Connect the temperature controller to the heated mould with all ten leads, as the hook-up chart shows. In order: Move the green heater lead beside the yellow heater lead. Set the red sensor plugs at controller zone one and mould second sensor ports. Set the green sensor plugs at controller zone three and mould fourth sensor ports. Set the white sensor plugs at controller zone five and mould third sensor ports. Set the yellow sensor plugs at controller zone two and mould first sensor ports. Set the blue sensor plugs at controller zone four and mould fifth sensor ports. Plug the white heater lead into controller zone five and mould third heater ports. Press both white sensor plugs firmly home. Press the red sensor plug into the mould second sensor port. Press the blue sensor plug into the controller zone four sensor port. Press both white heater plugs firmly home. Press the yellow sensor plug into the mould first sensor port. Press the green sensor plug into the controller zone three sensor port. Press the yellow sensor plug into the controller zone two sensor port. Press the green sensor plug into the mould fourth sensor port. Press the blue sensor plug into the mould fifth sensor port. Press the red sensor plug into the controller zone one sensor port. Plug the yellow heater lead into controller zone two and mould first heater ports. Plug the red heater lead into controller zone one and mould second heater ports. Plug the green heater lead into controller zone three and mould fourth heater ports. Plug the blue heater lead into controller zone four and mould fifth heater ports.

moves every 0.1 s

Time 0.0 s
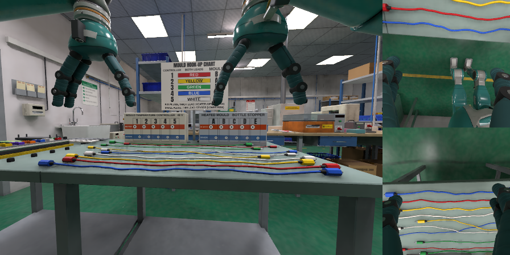C503 R531487311500600500400500506126t500425646i512574647m488574647e596462296 L450487320500600500600500494126t500575645i512426647m488426647e387460292

Rt500501500i500499500m500499500
R505500502500503500500t500503501i500498501m500498501e504496497
R512500506500508500500t500510504i500492503m500492503e513489491
R518500509501511499500t500503500i500499500m500499500e519486487
R521500509501513499500t500512503i500491502m500491502e519486486
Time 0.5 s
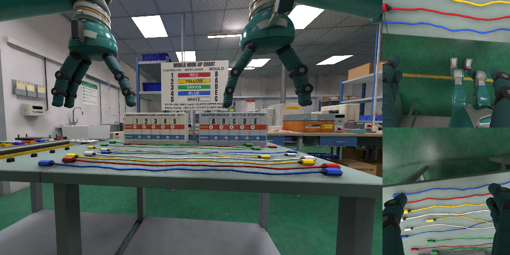C503 R536488314501600501402501519121t500432648i512569648m488569648e601458293 L450488320500600500600500494126t500575645i512426647m488426647e387460292

R522499510500514500500t500498497i500501498m500501498e518485484
R522499511500515500500t500500498i500498498m500498498e517485484
R524500511501515499500t500498497i500499498m500499498e517486483
R527499511501516499500t500503499i500497499m500497499e516486482
R529499512501517499500t500507500i500496500m500496500e515491484
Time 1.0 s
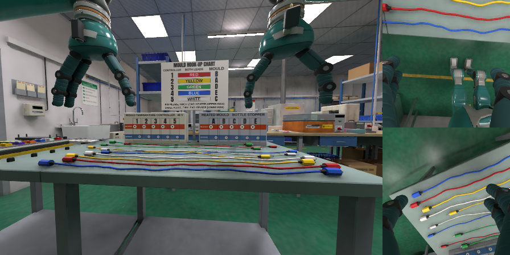C503 R550487319502600501411501546113t500435646i512564647m488564647e610450284 L450487320500600500600500494126t500575645i512426647m488426647e388459292

R530500513501518499500t500505500i500495500m500495500
R530499514501518499500t500510500i500489500m500489500
R529501515501519499500t500505501i500494501m500494501
R529500515501519499500t500515502i500487502m500487502
R529500515501519499500t500501500i500495500m500495500
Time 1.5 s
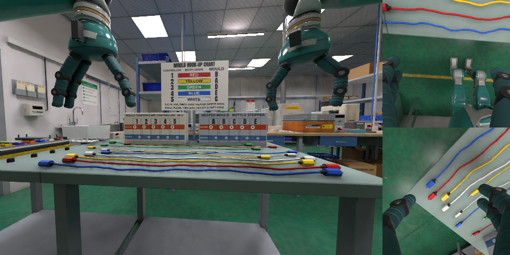C503 R566487327504600501433502574087t500448647i512552648m488552648e616450279 L450488320500600500600500494126t500575645i512426647m488426647e387460292

R529500515501519499500t500505499i500491499m500491499
R529501514501519499500t500503498i500493498m500493498
R530501513501519498500t500507499i500491499m500491499
R529501513501518498500t500508500i500495500m500495500
R528500513501517499500t500508500i500495500m500495500
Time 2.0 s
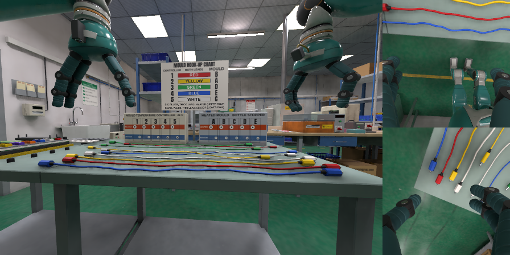C503 R581487335507600501462502593070t500455646i512542646m488542646e619451276 L450488320500600500600500494126t500575645i512426647m488426647e387460292

R527500513501517499500t500508500i500495500m500495500
R526499513501517499500t500508500i500495500m500495500e500497499
R524498512501516499500t500505500i500495500m500495500e499496499
R523498511501515499500t500505500i500495500m500495500
R523499510501514499500t500505500i500495500m500495500
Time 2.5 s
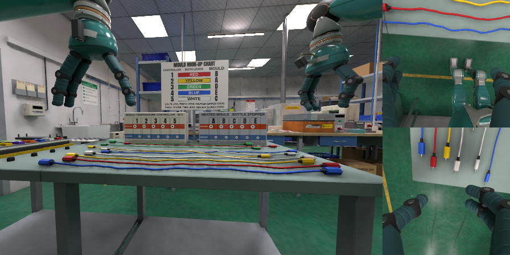C503 R595486341508600500492501600053t500465646i512535646m488535646e619450275 L450487320500600500600500494126t500575645i512426647m488426647e388460292

R522500511501513499500t500505500i500495500m500495500
R519501510500512499500t500505500i500495500m500495500
R513501507500508499500i500495500m500495500
R505500503t500508498i500494499m500494499
Rt500515496i500489498m500489498
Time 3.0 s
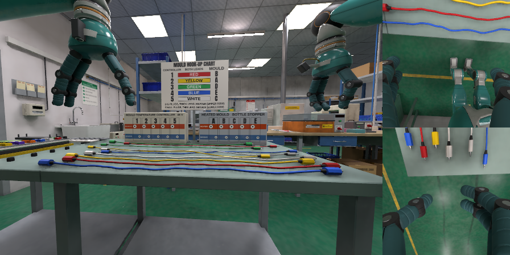C503 R602486345509600499506501600037t500473645i512528646m488528646e618450277 L450487320500600500600500494126t500575645i512426647m488426647e388460292

Rt500499500i500499500m500499500
Rt500495501i500502501m500502501
Rt500492502
L501501499499500499500
L502502497498500498500
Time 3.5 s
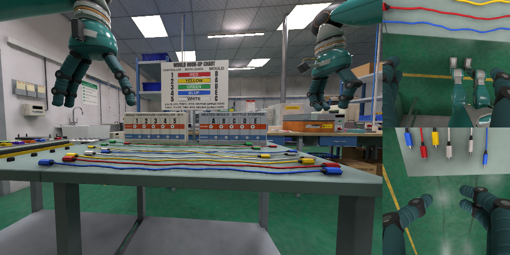C503 R602486345509600499506500600039t500471645i512527647m488527647e618450277 L450487319501600499600499494126t500575645i512426647m488426647e387460292

L503503495497501497500
L504503493496501496500
L505504490494501495500
L506505488493501494500
L507505486491501492500e493502494
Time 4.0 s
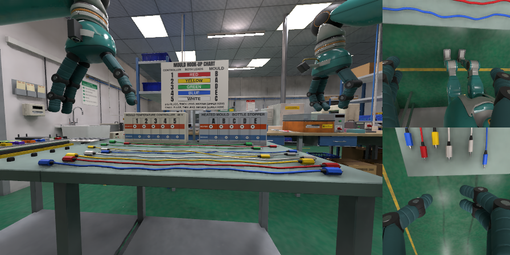C503 R602486345509600499506500600039t500471645i512527647m488527647e618450277 L453489315509599490599491492126t500575645i512426647m488426647e386462291

L508504485490500490500
L510502483489500489500
L511501481488500488500
L512499479487499487500
L513497478485499486500e491505491
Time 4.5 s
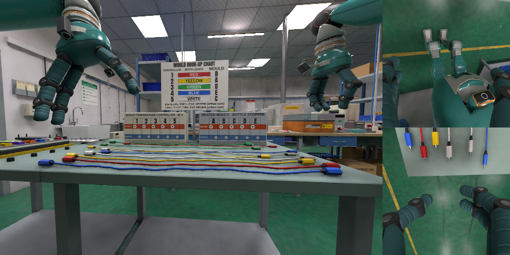C503 R602487345509600499506500600039t500471645i512527647m488527647e618450277 L460490303531590468594467498126t500575645i512426647m488426647e382465287

L514493478484498485500e491504490
L514489479483496484500e490506489
L514485480482495483500e490505488
L514482481481494483500
R500499501 L514476485481493482500
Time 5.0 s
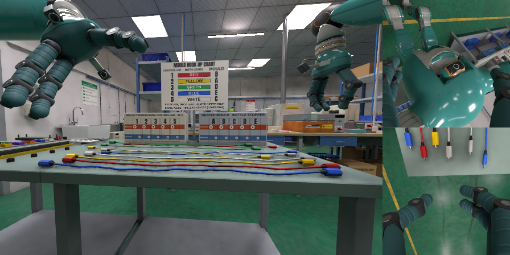C503 R602487345509600499506500600039t500471645i512527647m488527647e618450277 L468482292558562447579443520126t500575645i512426647m488426647e377468281

L513473489479491482500
L511469494478489482500e489502484
L510467499477488482500e489499483
L508465506476486482500
L505465514474484483500
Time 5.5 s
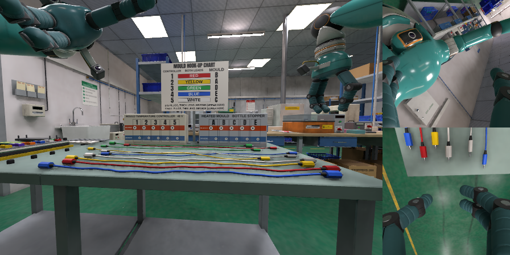C503 R602488345509600499506500600039t500471645i512527647m488527647e618451276 L474464291584514447549438562126t500575645i512426647m488426647e371470273

L502466522473483484500
L499468529473482484500e491498484
L495471538472479486500
L493476548470477487500
L491481560468474489500
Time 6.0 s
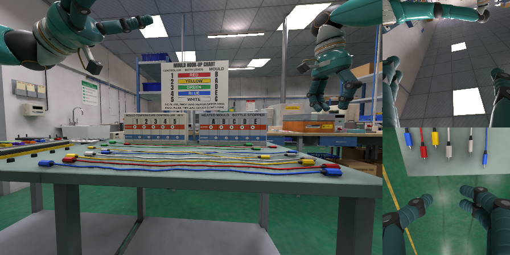C503 R602487345509600499506500600039t500471645i512527647m488527647e618450277 L472446313595472488505475597126t500575645i512426647m488426647e367468265

Re500500500 L490488568467473491500e498497494
L488494569469474494500e500497499
L488500565471476496500e502499503
Re500500500 L487505561472478497500e503500506
L486510556471479497500e504501507
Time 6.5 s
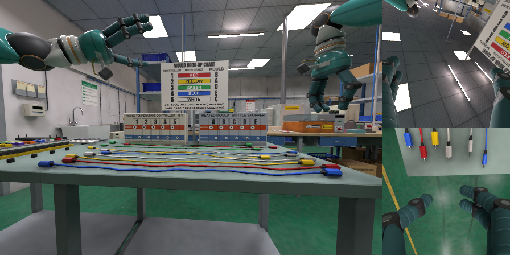C503 R602487345509600499506500600039t500471645i512527647m488527647e618450277 L466445346587471541465525590126t500575645i512426647m488426647e367467265

L487514548470481497500
L491517539468483497500
L496521529467485496500
Re500500501 L501525520466487497500e507493512
L503527512466488497500e508488512
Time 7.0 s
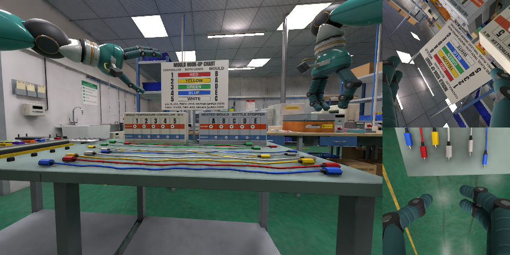C503 R602487345509600499506500600039t500471645i512527647m488527647e618450277 L462458367567507574446574541126t500575645i512426647m488426647e370465271

L501527504468487498500e508486510
L499529498469485500500e507486509
L496528492469484501500e508485509
L493525487471484502500e507484507
L490526483472484503500e507485506
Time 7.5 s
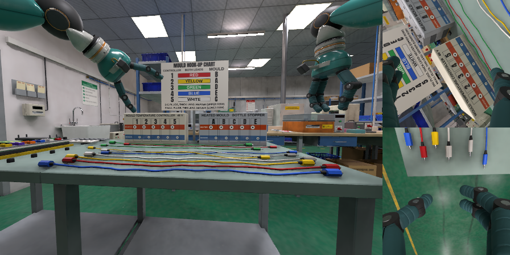C503 R602487345509600499506500600039t500471645i512527647m488527647e618451277 L460473364547546575443581486126t500575645i512426647m488426647e374458275

L487522479475483505500e507484505
L484519475476482506500e507485505
L481515474478481507500e507484504
L478512475480481508500e508485505
L476508480481481509500e509488507
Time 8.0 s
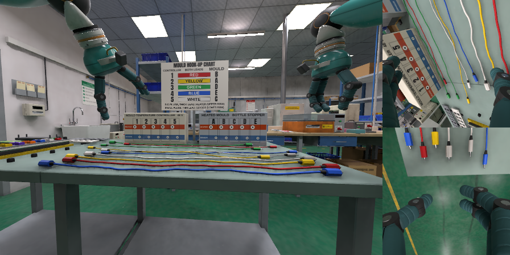C503 R602487345509600499506500600039t500471645i512527647m488527647e618451277 L449484350514581557451556433126t500575645i512426647m488426647e377450277

L475502490482480508500e512490512
L478499502484482506500
L483497510487485503500
L487499512488488502500
L489500511490490501500e513503516
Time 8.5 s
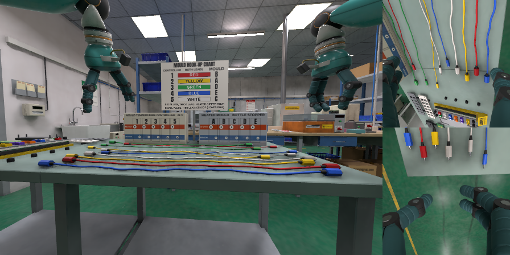C503 R602487345509600499506500600039t500471645i512527647m488527647e618451277 L438483351494594534471531410126t500575645i512426647m488426647e384446285

L491500509491491500500e512505515
L492501507491492500500
L494501506491493500500
L495501504491493500500
L496501503492494500500
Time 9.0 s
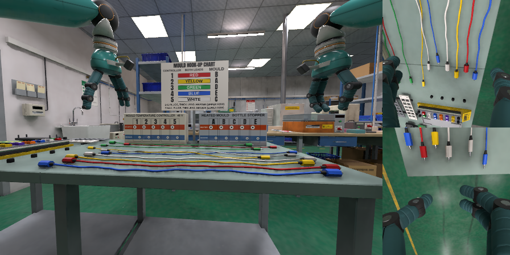C503 R602487345509600499506500600039t500471645i512527647m488527647e618451277 L435484354491598518483517403126t500575645i512426647m488426647e390448291

L497500502493495500500e510504510
L497500502493496500500
L498501501494496500500
L498501500495497500500
L499501500496497500500
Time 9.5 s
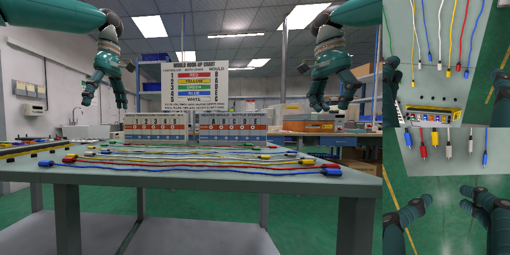C503 R602487345509600499506500600039t500471645i512527647m488527647e618451277 L433484354491599504491504400126t500575645i512426647m488426647e395449295

L499501500496498499500
L499500500497499499500
L499500500498499500500
hold
hold
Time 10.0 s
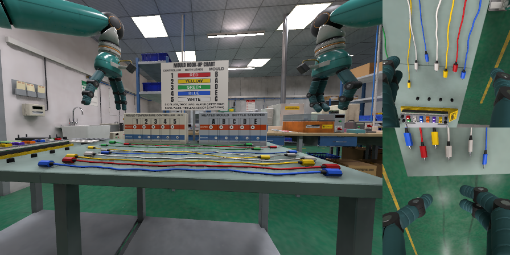C503 R602487345509600499506500600039t500471645i512527647m488527647e618451277 L433484354491600500493500400126t500575645i512426647m488426647e396449296

B502501500
B511504500
B526508500
B540513500
B550516500
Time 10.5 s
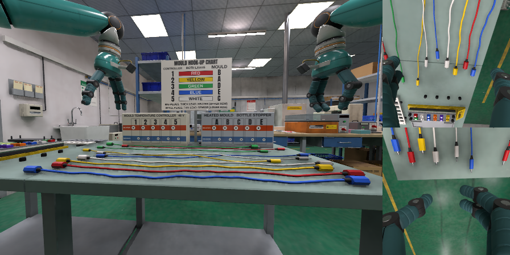C503 R602487345509600499506500600039t500471645i512527647m488527647e618451274 L433484354491600501493500400126t500575645i512426647m488426647e397449294

B554517501
B553517501
B547515500
B537512500
B524508500
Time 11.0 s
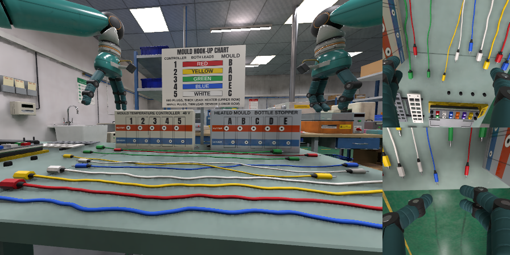C503 R602487345509600499506501600039t500471645i512527647m488527647e618450275 L433485354491600500493499400126t500575645i512426647m488426647e397449294

L501498497
hold
hold
hold
hold
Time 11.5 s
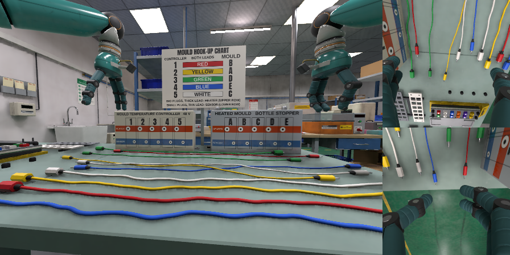C503 R602487345509600499506500600039t500471645i512527647m488527647e618451277 L433484354491600500493500400126t500575645i512426647m488426647e396449296

hold
hold
hold
R500500499 L500500499
R500500496 L500500496 B503500500
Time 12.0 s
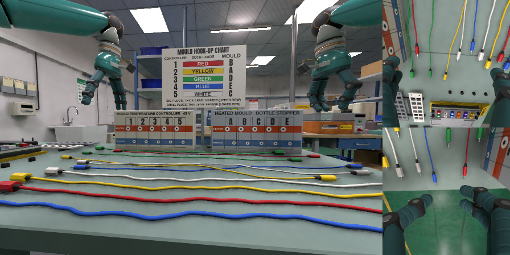C503 R602487344509600499506500600039t500471645i512527647m488527647e618451277 L433484354491600500493500400126t500575645i512426647m488426647e396449296

R499500492 L500500492 B507500500
R499500491 L499501491 B511500500
R500501490 L499501490 B513500500
R499501488 L499500488 B513500500
R499500487 L500500487 B513500500
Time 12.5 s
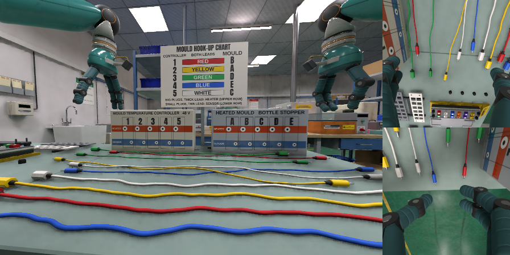C503 R602487339509600499506500600039t500471645i512527647m488527647e621451272 L433485348491600501493500400126t500575645i512426647m488426647e392449293

R500499487 L499499488 B512500500
R500500490 L499500491 B510500500
R499501494 L500500493 B507500500
hold
R500499498
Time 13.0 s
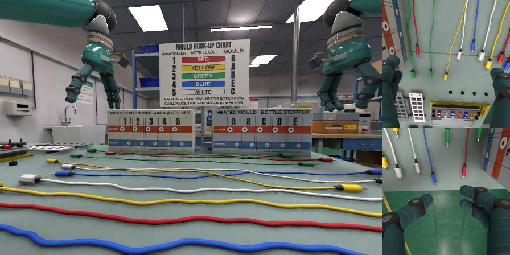C503 R601487335509600499506500600039t500471645i512527647m488527647e623451269 L432484344491600500494500400126t500575645i512426647m488426647e390449291

hold
L500500500
hold
hold
hold
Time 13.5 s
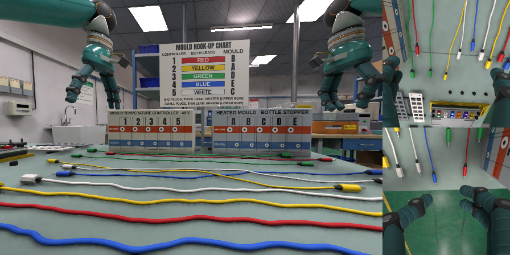C503 R601487335509600499506500600039t500471645i512527647m488527647e623451269 L432484344491600500493500400126t500575645i512426647m488426647e390449291

R493505501t500498500i500502500m500502500 L487502505500502499500t500498500i500502500m500502500e495496494
R486510503500501501500t500496500i500504500m500504500 L473505510501504499500t500490500i500510500m500510500e490496489
R482514504500501502500t500488500i500512500m500512500 L465507514501505498500t500488500i500512500m500512500e489500489
R482515503t500497500i500504500m500504500 L464510516501506498500t500489500i500511500m500511500
R481516503501501502500t500491500i500510500m500510500 L466511518501506498500t500492500i500511500m500511500
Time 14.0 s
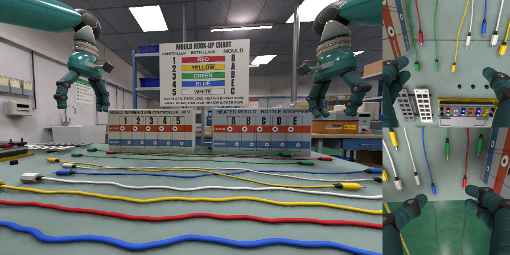C503 R594493336507600499507500600054t500464645i512535647m488535647e622452272 L417487351494600502485501401106t500562646i512439647m488439647e386449287

R480519503t500497500i500504500m500504500 L468514520501506499500t500494500i500511500m500511500
R481520505500501502500t500488500i500512500m500512500 L472517522501506498500t500495500i500511500m500511500
R483521505500500503500t500497500i500503500m500503500 L476521524502506498500t500494500i500511500m500511500
R486521504500500503500t500490500i500510500m500510500 L480524526502506498500t500493500i500511500m500511500
R488521503500500502500t500496500i500504500m500504500 L485526526502505498500t500492500i500511500m500511500
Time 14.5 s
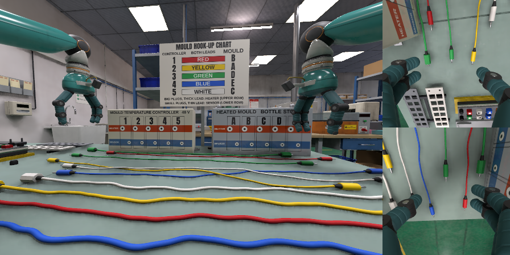C503 R584504338503600499508500600076t500453646i512546647m488546647e621456275 L404498363499600504474504403080t500553646i512456647m488456647e386454289

R489521503500500502500t500488500i500512500m500512500e498505504 L487529527502504498500t500492500i500511500m500511500
R490520504t500496500i500504500m500504500 L490531526502504499500t500491500i500512500m500512500
R492518504501500502500t500490500i500510500m500510500 L494530524501504499500t500491500i500512500m500512500
R494516503t500484500i500515500m500515500 L497528521501503499500t500491500i500506500m500506500
R497509501t500479500i500517501m500517501 L499517513t500490500i500506500m500506500
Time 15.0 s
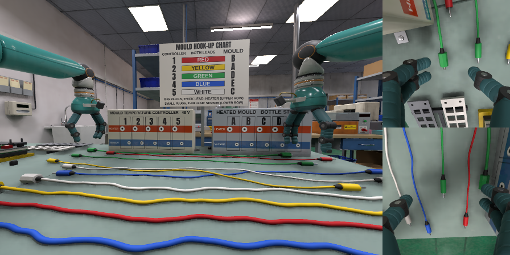C503 R580514340500600500508500600108t500436646i512562648m488562648e620460277 L400514376502600506468506405052t500540646i512470647m488470647e394462298

Rt500484499i500514499m500514499 L499505504501501500500t500489500
Ri500509499m500509499 Lt500495499i500502499m500502499
Lt500491498i500509498m500509498
Lt500495500i500501500m500501500
R500501501 L500501500t500494499i500504499m500504499
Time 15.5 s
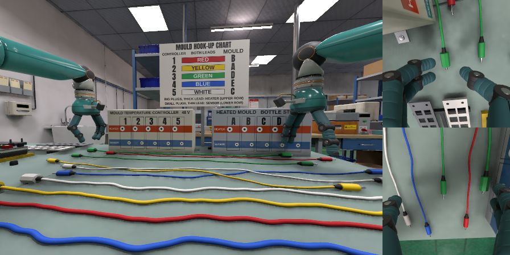C503 R580514340500600500508500600126t500425645i512574647m488574647e620461277 L400514376502600506468507406034t500528645i512476646m488476646e395463298

R499504503 L501504501500499500500t500499501i500498501m500498501
R499507504499501500500 L501508502500498500500t500499500
R500510505 L502512503500498500500
R500511504 L501513503500498500500
R500511503 L501513502
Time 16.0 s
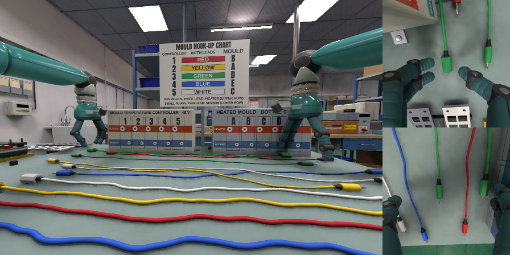C503 R580518342500600499509501600126t500424645i512574647m488574647e619462279 L401520378502600506471507405034t500527645i512475647m488475647e395465299

R500510502 L500513501
R500509501 L500512501
R500507501 L500510501
R500504500 L500506500
L500502500
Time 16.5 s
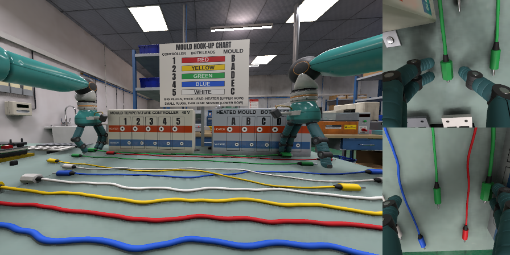C503 R580522343500600500509500600126t500424645i512573647m488574647e619464279 L401525378502600506471507405034t500527645i512475647m488475647e395468300

hold
hold
R500501498
R500501496i500501499
R499500494
R499500493
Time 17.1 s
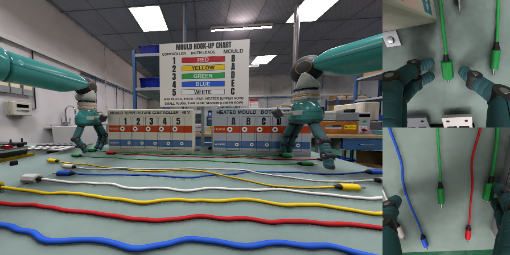C503 R579522341500600500509500600126t500424645i512575646m488575646e620464278 L401524378502600506471507405034t500527645i512475647m488475647e396468300

R499500493
R499500493
R499501494i500499501m500499500
R499501495
Ri500498501m500498500
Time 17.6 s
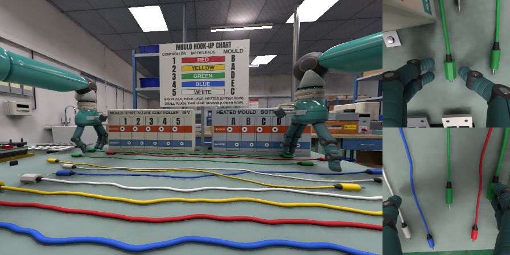C503 R579522337500600500509500600126t500424645i512575646m488575646e621464276 L401524378502600507471507405034t500527645i512475647m488475647e396468300

R500501499m500498501
Ri500498501m500498501
hold
hold
L500501497501497500500t500496500i500505500m500505500e494496496
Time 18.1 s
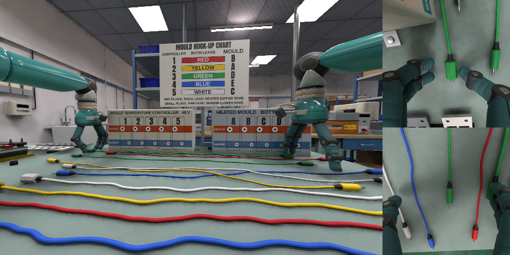C503 R579522337500600500509500600126t500424645i512574647m488574646e621464276 L401525378502600507471507405034t500527645i512475647m488475647e395468300

L500501494501495500500
L500501495t500496500i500506500m500506500
Lt500496500i500506500m500506500
Lt500496500i500506500m500506500
Lt500496500i500506500m500506500
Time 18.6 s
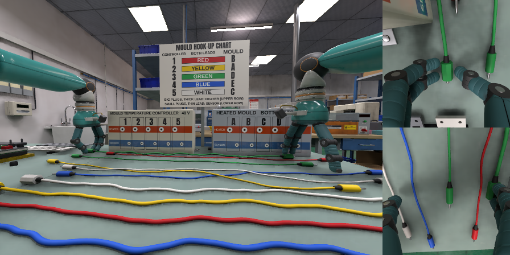C503 R579522337500600500509500600126t500424645i512574647m488574646e621464276 L401525376502600507475508404019t500520645i512484647m488484647e393467297

Lt500496500i500506500m500506500
Lt500496500i500506500m500506500
Lt500501500i500501499m500506499
Rm500498501 Lt500497499i500504498m500503499
Lt500491496i500508496m500506497
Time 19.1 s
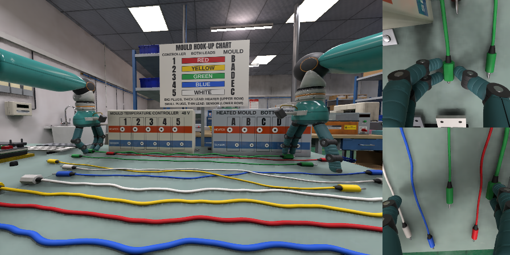C503 R579522337500600500509500600126t500424645i512574647m488574647e621464276 L401525376502600508475508404014t500519646i512487647m488489647e393467297

Lt500484494i500511496m500509496
Lt500483494i500511496m500510496
Lt500485494i500511496m500510496
Lm500510495
Rm500499501 Lm500511495
hold
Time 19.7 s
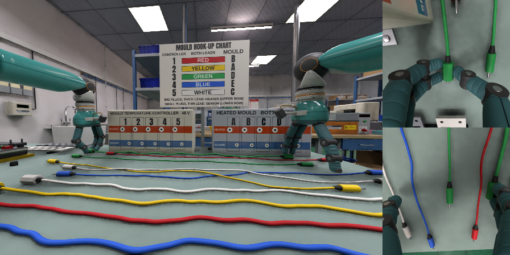C503 R579522337500600500509500600126t500424645i512574647m488574647e621464276 L401525376502600507475508404012t500517645i512488646m488489646e393467297

Ri500498500
R500501500
R500499501
R500497503498499501500
R500496508496499501500i500500501m500499500
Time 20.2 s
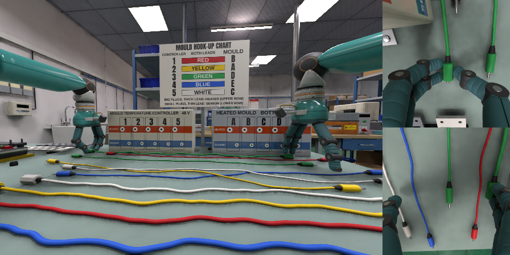C503 R579522338500600499509501600126t500424645i512573647m488573647e621464276 L401525376502600507475508404012t500517645i512488646m488489646e393467297

R500497513495500501500i500501500
R500500511496500500500i500501500m500500499 L500500500
R500504507m500501499
R500507503
R500508500m500501500
